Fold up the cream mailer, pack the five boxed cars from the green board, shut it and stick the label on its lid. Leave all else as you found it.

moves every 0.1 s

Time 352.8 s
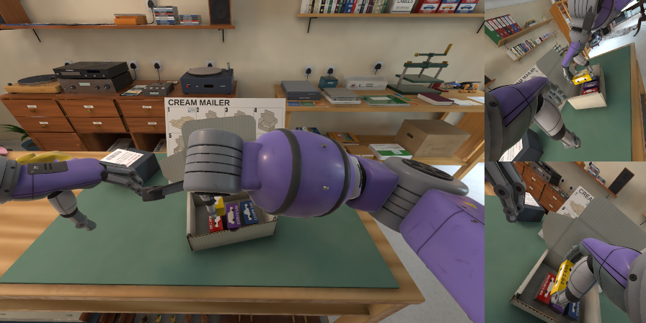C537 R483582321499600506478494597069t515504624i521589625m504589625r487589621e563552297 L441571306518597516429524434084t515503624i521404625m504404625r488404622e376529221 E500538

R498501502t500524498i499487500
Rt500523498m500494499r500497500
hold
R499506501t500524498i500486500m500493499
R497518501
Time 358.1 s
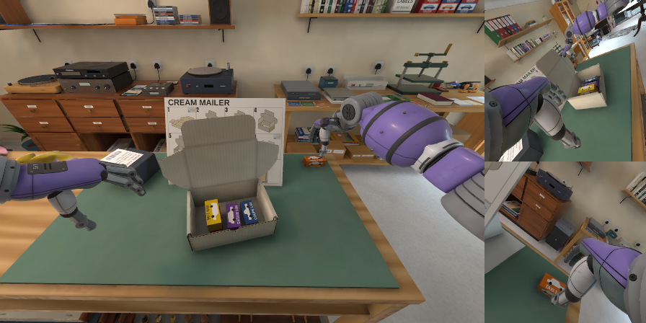C537 R569590388499600507492493599067t515506624i521588625m504588625r487588622e589548288 L441571307518597516429524434084t515503624i521404625m504404625r488404622e376529221 E500538

R501518501t501521499i500489500m500494499r500495500
R500524500t500503500i500497500m500496500
R500525500t500512499i500492500m500494500
R500523500t499493500i501502500m500499501
R500519500
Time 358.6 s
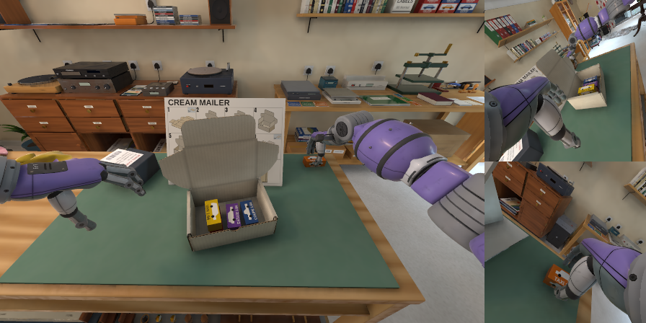C537 R569603388499600507492493599054t515514624i521583626m504584625r487585622e587553288 L441571306518597516429524434084t515503624i521404625m504404625r488404622e376529221 E500538

R500512500i500503500m500501500
hold
hold
hold
Rt500506500i500495500m500494500r500494500
Rt500512500i500489500m500489500r500489500
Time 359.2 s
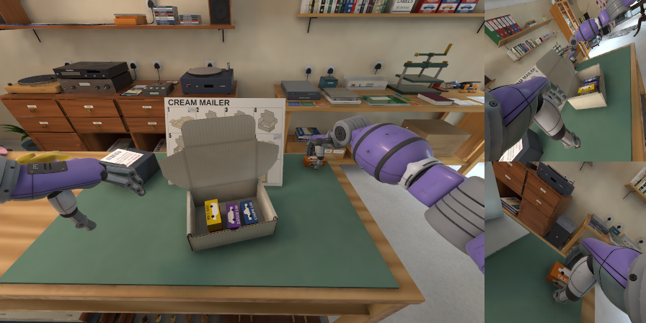C537 R569605388499600507492493599054t515513624i521582626m504581625r487582622e587555288 L441571307518597516429524434084t515503624i521404625m504404625r488404622e376529221 E500538

Rt500512500i500488500m500488500r500488500
Rt500511500i500488500m500488500r500488500
Rt500508500i500494500m500495500r500495500
Rt500503500i500495500m500495500r500495500
Rt501506498i500495499m500497499r500494500
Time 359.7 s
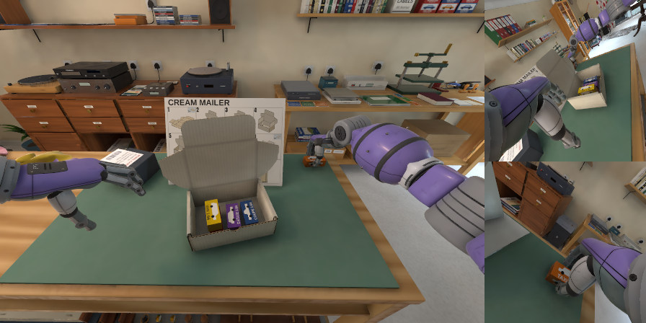C537 R569605388499600507492493599031t515523625i521569626m504569626r487569622e587555288 L441571307518597516429524434084t515503624i521404625m504404625r488404622e376529221 E500538

Rt502523493i500486496m500493498r501496499
Rt504538485i499479493m501490496r501494498
Rt503537485i499479493
Rt503537485i499477492m501488496
Rt502535486i500478492m500489496r500496499
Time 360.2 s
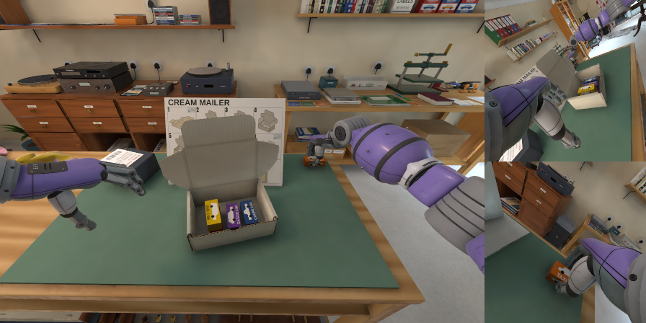C537 R569605388499600507492493599027t516525624i520568625m504568625r488567621e587555288 L441571307518597516429524434084t515503624i521404625m504404625r488404622e376529221 E500538

Rt501531489i500480494m500490497
Rt500527491i500483495m500492497r500497499
R500492500t499521494i500486496m500494498r500498500
R500478499t499516496i500489497m500495499r500499500e507488500
R496467490t498513497i500491498m500496499
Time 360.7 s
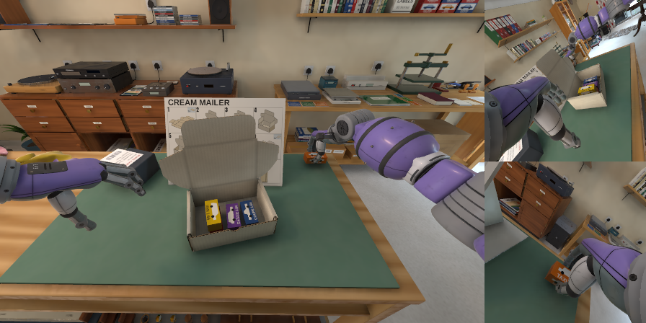C537 R569599388499600507492493599029t515524624i521568625m504568625r487568622e588552288 L441571306518597516429524434084t515503624i521404625m504404625r488404622e376529221 E500538

R488462474t499511497i500492498m500497499
R482462461500499500500t499515497i500491498m501496499
R478465454t500519495i500489497m501495498r501498499
R474470450499498500500t501525492i500486496m500493497r501497499
R469474449m500493498e519490485
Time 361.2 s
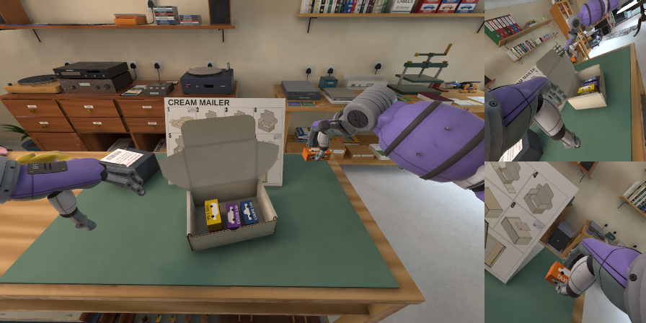C537 R557580364499600508490492599028t515524624i522567625m504568625r488568621e603548278 L441571307518597516429525434084t515503624i521404625m504404625r488404622e376529221 E500538

R464480450499498500500t501526492i499486496
R459487452499497500500
R454493453498497500500
R452497455498497501500t501524493
R451499456499497501500e484502514
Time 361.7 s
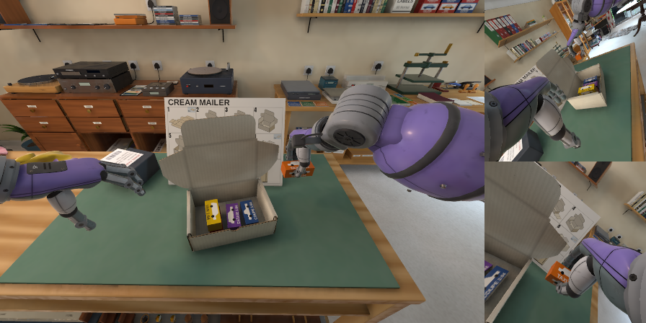C537 R533575339499600508486492599028t515524624i521567625m504568625r488568621e604547277 L441571306518597516429524434084t515503624i521404625m504404625r488404622e376529221 E500538

R450501457499496500500t501522494i500487497r500498499e479502518
R450503463499496500500e471505522
R450506471499497500500t501521494i499488497m500494498e465508524
R450511483499497500500r500498500e460509524
R452517500500497500500t501519495i499489497r500499500e459511520
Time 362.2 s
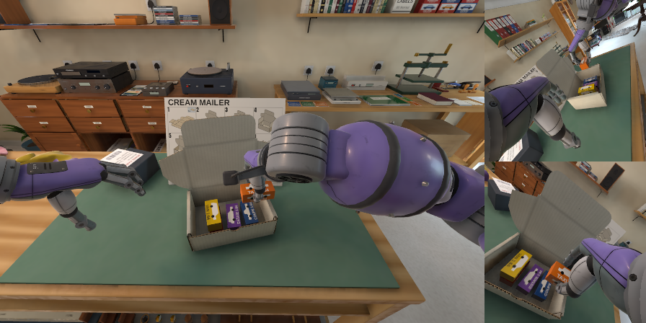C537 R506578324499600507480493598028t515524624i521568626m504568625r488568621e588550289 L441571306518597516429524434084t515503624i521404625m504404625r488404622e376529221 E500538

R464516508500498500500m500495498e467507514
R483508505t501518495r500498500e486503506
hold
hold
Rt501521494i500488496m501494498r500497499
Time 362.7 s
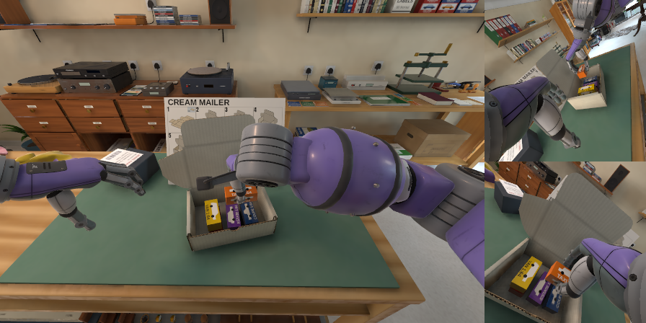C537 R499581326498600507479493597029t515524624i521568626m504568625r487568622e580552292 L441571306518597516429524434084t515503624i521404625m504404625r488404622e376529221 E500538

R500506501500499500500t501523494i500487496
R501518501t501524493m501493498
R502526501500499500500t502526492i499485496
R501528500
R501524500
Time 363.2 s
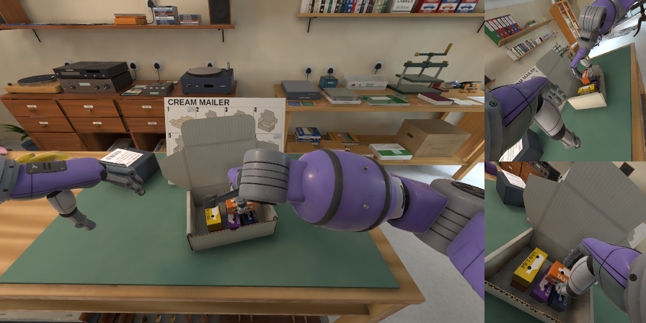C537 R500593326498600507477493597028t515524624i520567626m504568625r487568621e581557290 L441571306518597516429524434084t515503624i521404625m504404625r488404622e376529221 E500538

R500518500t502525493
R500511500t501524493i500486496
Rt501523494
Rt501521494i500487496m500494498
Rt501520495i500488497
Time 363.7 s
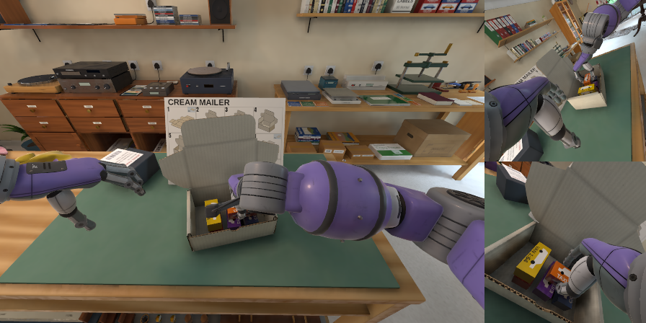C537 R500597326498600507477493597028t515524624i521567626m504568625r487568621e581560288 L441571306518597516429524434084t515503624i521404625m504404625r488404622e376529221 E500538

Rt501519495i500489497r500498500
Rt500510498i500494499m500497499r500499500
Rt500501500i499500500m501500500r500499500
Rt500499500i500501500m500501500r500501500
Rt500499500i500502500m500502500r500502500
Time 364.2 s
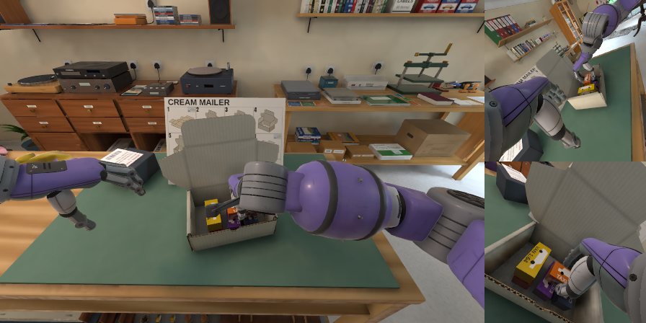C537 R500597326498600507477493597032t515521625i521569626m505569626r487568622e581560288 L441571306518597516429524434084t515503624i521404625m504404625r488404622e376529221 E500538

Rt500499500i500502500m500502500r500503500
Rt500498500i500503500m500503500r500503500
Rt500494500i500508500m500507500r500508500
Rt500495500i500507500
hold
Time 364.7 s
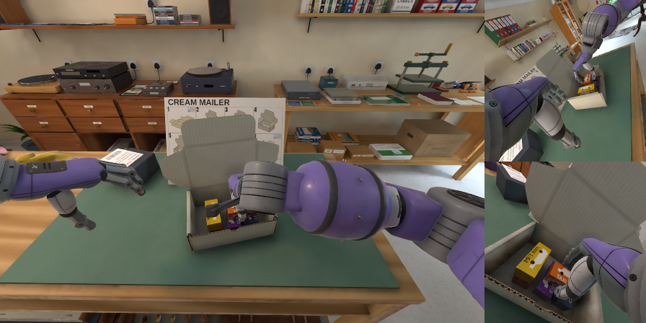C537 R500596326498600507477493597045t515516625i521577626m505576626r487577622e581560289 L441571306518597516429524434084t515503624i521404625m504404625r488404622e376529221 E500538

hold
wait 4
R500487500
R500464500e499480508
R512455496501497500500e513473503
R534462489502491501500
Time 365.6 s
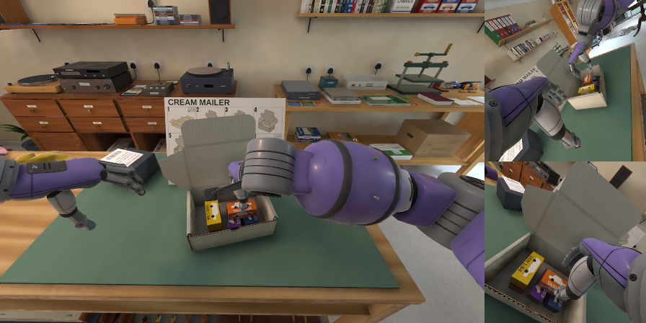C537 R502584325498600508476492597046t515516625i521578626m505577626r487578622e584553290 L441571306518597516429525434084t515503624i521404625m504404625r488404622e376529221 E500538

R552474484503486502500
R561482482504484502500
R564487481504482502500
R563490480503481502500
R563491480503481503500
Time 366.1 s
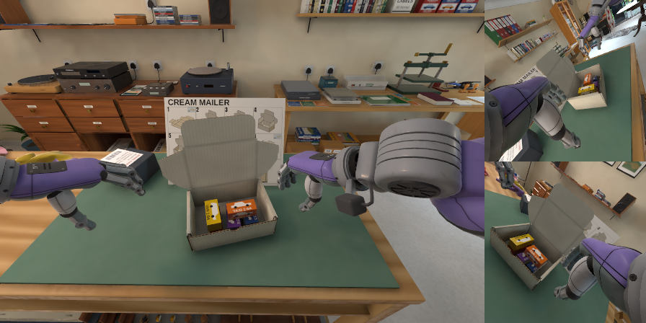C537 R533574316491599513448484584046t515516625i521578626m505577626r487578622e618544259 L441571306518597516429525434084t515503624i521404625m504404625r488404622e376529221 E500538

R560492482504483503500
R557494484504485503500
R555496485503486503500
R542498489502490503500
R521499495
